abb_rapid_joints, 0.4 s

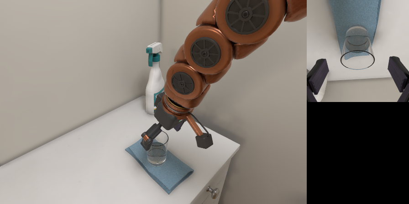R joints -46 6 3 28 -17 9 16, 435 368 970, 27 23 -93, -65 76 0, 96. Torso joints 583. Camera 42 389 1326, 84 0 -54, -1 -100 -1
MoveAbsJ [-46.5,6.4,3.4,28.5,-16.6,8.8,15.9], vmax, fine, tool0;
g_MoveTo 95.5;
Set_torso [582.6];

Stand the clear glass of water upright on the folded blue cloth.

MoveAbsJ [-50.1,4.9,6.6,24.9,-15.5,19.9,12.7], vmax, fine, tool0;
